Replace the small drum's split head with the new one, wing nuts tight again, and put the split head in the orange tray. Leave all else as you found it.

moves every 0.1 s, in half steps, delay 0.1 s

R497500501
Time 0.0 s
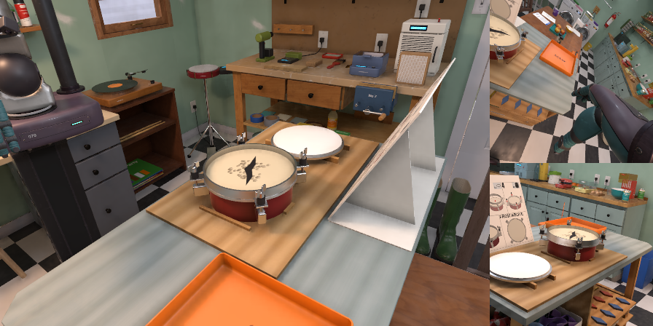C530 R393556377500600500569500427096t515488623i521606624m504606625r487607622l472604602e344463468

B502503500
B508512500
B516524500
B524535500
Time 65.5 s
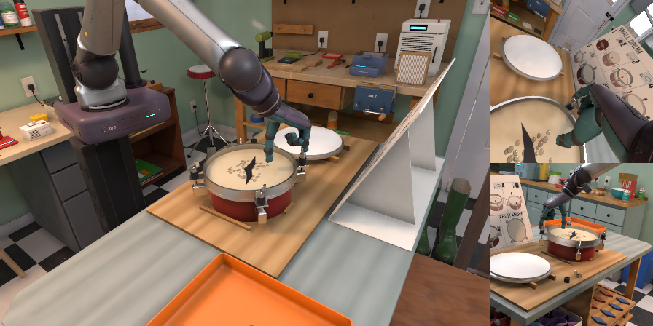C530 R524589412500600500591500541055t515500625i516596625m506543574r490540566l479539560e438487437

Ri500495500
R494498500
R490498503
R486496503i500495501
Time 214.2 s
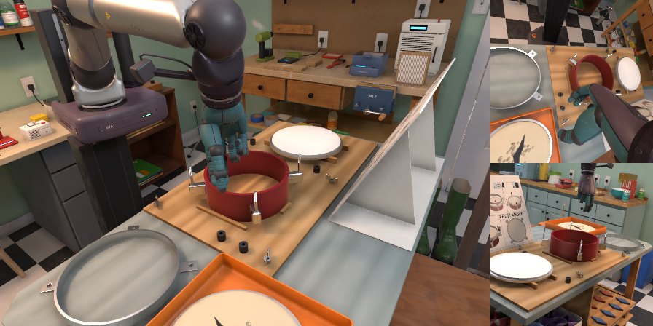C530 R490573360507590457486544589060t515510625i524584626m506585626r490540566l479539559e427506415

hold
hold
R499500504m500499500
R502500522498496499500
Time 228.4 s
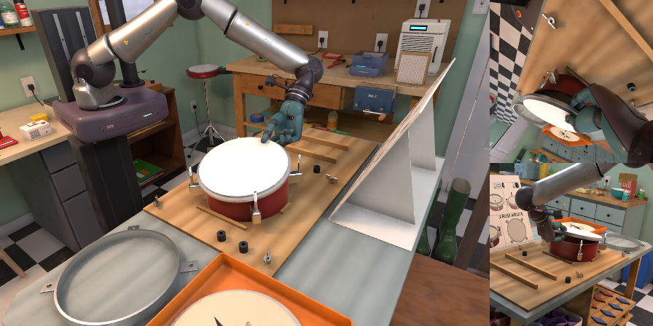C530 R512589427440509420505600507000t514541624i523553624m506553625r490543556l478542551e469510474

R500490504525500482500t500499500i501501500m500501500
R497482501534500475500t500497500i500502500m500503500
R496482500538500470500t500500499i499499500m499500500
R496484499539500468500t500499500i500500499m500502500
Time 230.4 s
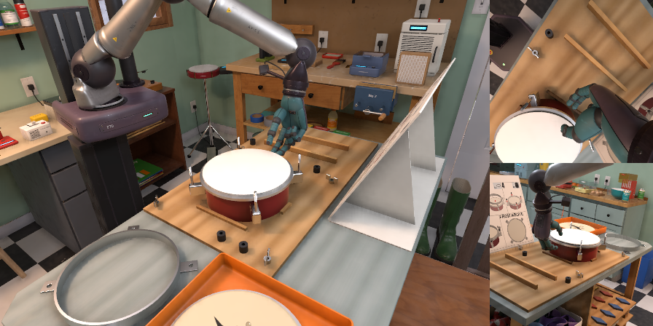C530 R518596434451557434534582546040t515520624i524575626m507575626r490541566l479539560e460499462

R498470499503500497500i500499500m500499500
R498438495509500493500t500501500
R489402485515500489500t501508499i499496500m499495499r500500499l500500499
R475388471519500484500t500503500i500497500m500496500r500499500l501500500
R446406446522500483500t501513498i499492499m500492498r500500499l500500499
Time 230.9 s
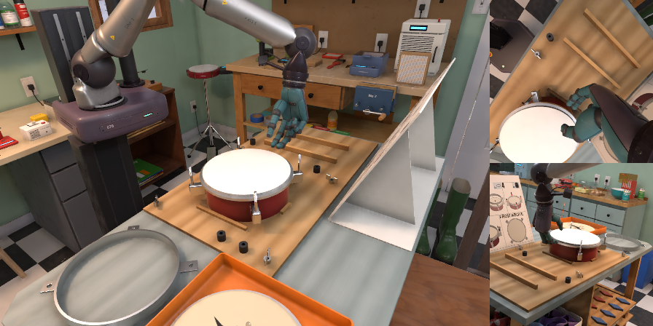C530 R518588434453561437537579549037t515522624i524573626m507573625r490541566l479539560e456495461

R420438425525502482500t500500501i500498500m500498500r500500501l500500501
R403472409525502482500t501508499i500495499m500496499r500500499l500500499
R399490403525502482500t500496501i500501500m500501501r500500501l500500501
R398498401522500483500t500498500i501500500m500500501
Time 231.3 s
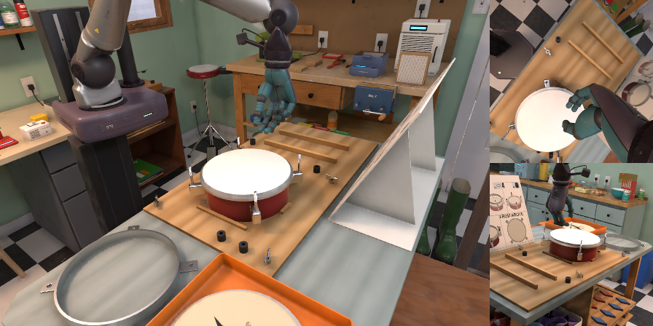C530 R507576423460574446544567559024t515528624i523568625m506568625r490540566l479539560e441484453

R398500401522500483500t499498501i500502501
R398500401522502483500t500506499i500498500m500497499r500500499l500500499
R395502402522502483500t500502500i500497500m500497500r499500500l501500500
R397504403522502483500t501510497i499494498m500494498r500500499l501500499
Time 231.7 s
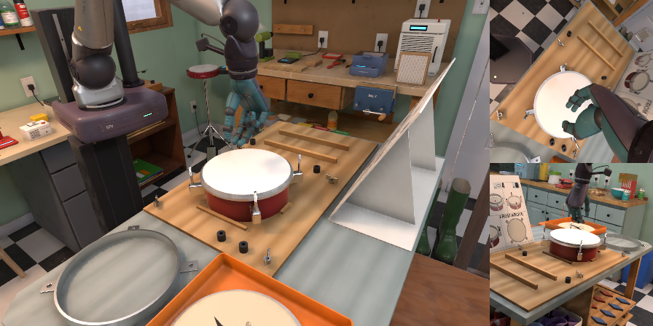C530 R491577407467584456550555567024t515528624i524568625m506567625r490540566l478539560e427479445

R397508403522500483500t500500501i500497500m500498500r500500501
R399512403522500483500t501509498i499496499m500496499r500500499
R401520404522500483500t499497501i501500501m500500501r500500501
R411538415516502487500t500506498i500498499m500497499r500500499
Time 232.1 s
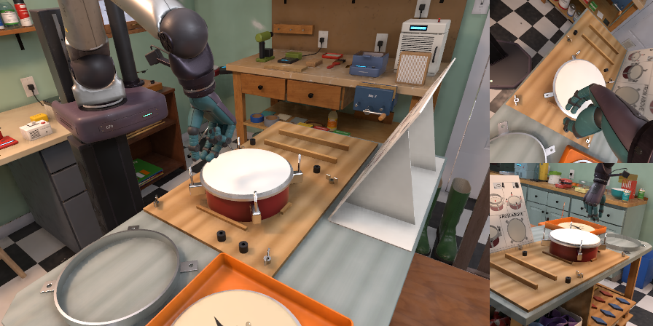C530 R475578391476591468555540573014t516534624i523563625m506563624r490540566l479539559e415480436

R427558430510502491500t499495502i501501501m500501501r500500501l500500501
R446580448506500496500
R457592461i500501501
R466592471t500498500
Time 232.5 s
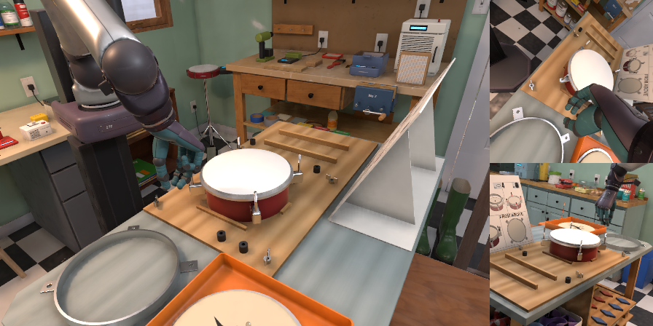C530 R463587378481595475558531575014t515533624i524563625m506562625r490540566l479539560e409486425

R472584478
R478566485
R482546491
R489526496
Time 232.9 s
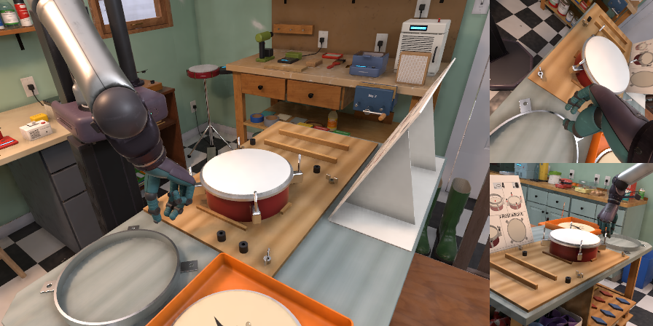C530 R458601373481595476558530576016t515531624i524563625m506562625r490540566l479539560e409493418

hold
hold
hold
hold
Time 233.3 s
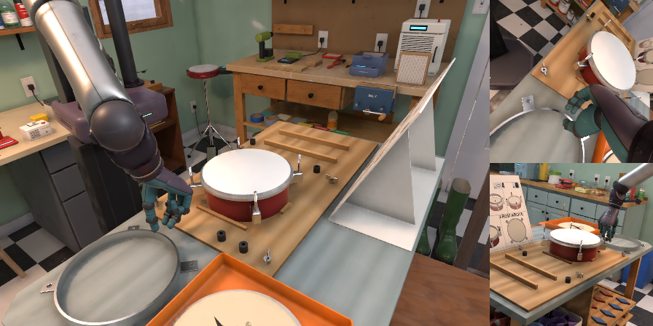C530 R457605373481595476558530576017t515531624i524563625m506562625r490540566l479539560e409494417

hold
hold
R501498503
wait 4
R497518501
R496534500
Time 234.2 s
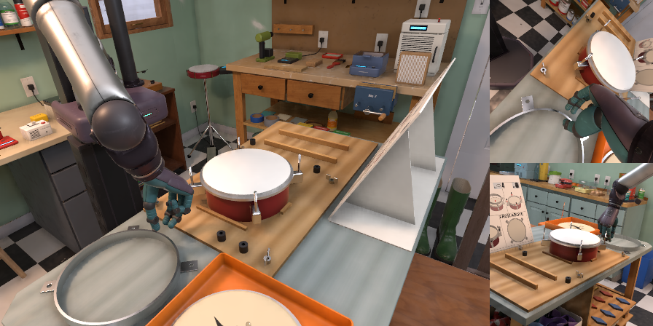C530 R457605373481595476558530576017t515531624i524563625m506562625r490540566l479539560e409494417

R496542499
R496538499
R496530500
R497524501
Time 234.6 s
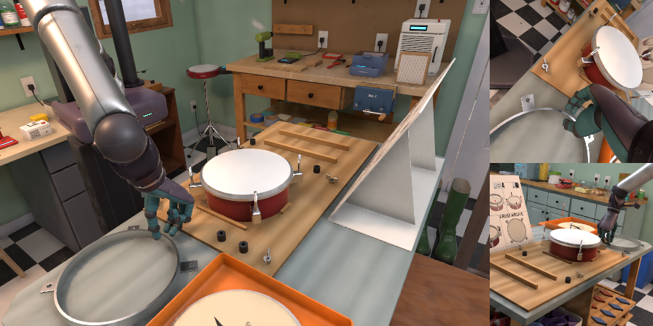C530 R457611372481595476558530576017t515531624i524563625m506562625r490540566l479539560e410497414

R497514503
hold
hold
Rt500505500i500496500m500495500
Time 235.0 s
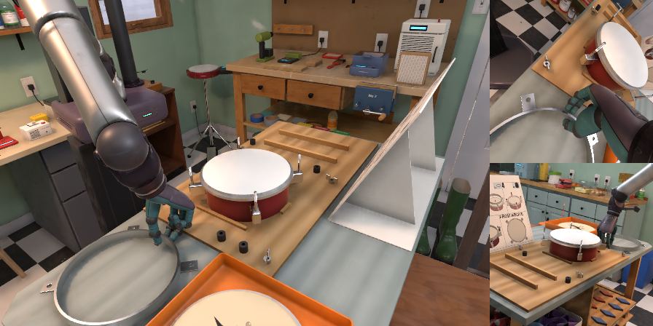C530 R457614373482595476558530576016t515531624i523562625m506562625r490540566l479539560e410499413

R498502499
Rt500505500i500496500m500495500
Rt500505500i500496500m500495500
Rt500504500m500495500
